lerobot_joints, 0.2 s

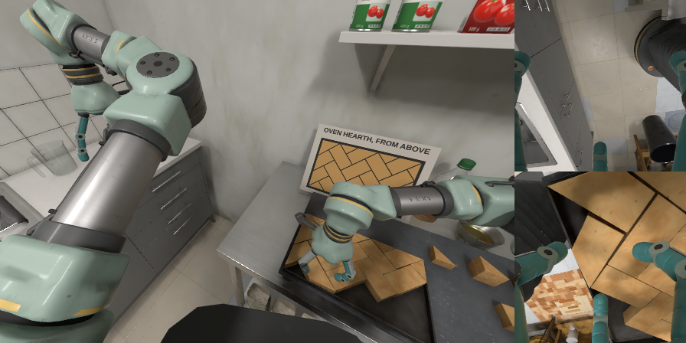R joints 91 35 -100 131 -126 99 -49, 363 -125 125, 0 0 -100, 41 -91 0, 74, tips 0 -45 146, 39 23 146, -38 23 146. L joints 112 -10 84 80 -64 -129 63, 485 434 379, 0 0 -100, 0 -100 0, 142, tips 0 82 147, 71 -41 147, -71 -41 147. Torso joints 479. Base. Camera 112 12 626, 77 11 -63, 14 -99 0
{"right_j1.pos": 90.8, "right_j2.pos": 35.1, "right_j3.pos": -99.9, "right_j4.pos": 130.7, "right_j5.pos": -126.3, "right_j6.pos": 99.0, "right_j7.pos": -48.8, "right_grip.pos": 52, "right_thumb_x.pos": 0.0, "right_thumb_y.pos": -45.4, "right_thumb_z.pos": 146.2, "right_index_x.pos": 38.6, "right_index_y.pos": 22.7, "right_index_z.pos": 146.5, "right_middle_x.pos": -38.3, "right_middle_y.pos": 22.7, "right_middle_z.pos": 146.4, "left_j1.pos": 112.2, "left_j2.pos": -9.7, "left_j3.pos": 83.8, "left_j4.pos": 80.0, "left_j5.pos": -63.6, "left_j6.pos": -129.3, "left_j7.pos": 62.7, "left_grip.pos": 100, "left_thumb_x.pos": 0.0, "left_thumb_y.pos": 82.0, "left_thumb_z.pos": 146.6, "left_index_x.pos": 71.1, "left_index_y.pos": -41.0, "left_index_z.pos": 146.5, "left_middle_x.pos": -71.1, "left_middle_y.pos": -41.1, "left_middle_z.pos": 146.5, "t1.pos": 478.9, "forward.pos": 0.0, "left.pos": 0.0, "turn_left.pos": 0.0}

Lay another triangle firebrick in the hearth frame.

{"right_j1.pos": 91.2, "right_j2.pos": 34.9, "right_j3.pos": -99.6, "right_j4.pos": 130.4, "right_j5.pos": -125.6, "right_j6.pos": 99.2, "right_j7.pos": -49.1, "right_grip.pos": 52, "right_thumb_x.pos": 0.0, "right_thumb_y.pos": -45.4, "right_thumb_z.pos": 146.1, "right_index_x.pos": 38.1, "right_index_y.pos": 22.2, "right_index_z.pos": 146.6, "right_middle_x.pos": -38.8, "right_middle_y.pos": 23.2, "right_middle_z.pos": 146.7, "left_j1.pos": 112.2, "left_j2.pos": -9.7, "left_j3.pos": 83.8, "left_j4.pos": 80.0, "left_j5.pos": -63.6, "left_j6.pos": -129.3, "left_j7.pos": 62.7, "left_grip.pos": 100, "left_thumb_x.pos": 0.0, "left_thumb_y.pos": 82.0, "left_thumb_z.pos": 146.6, "left_index_x.pos": 71.1, "left_index_y.pos": -41.0, "left_index_z.pos": 146.5, "left_middle_x.pos": -71.1, "left_middle_y.pos": -41.1, "left_middle_z.pos": 146.5, "t1.pos": 478.9, "forward.pos": 0.0, "left.pos": 0.1, "turn_left.pos": 0.0}
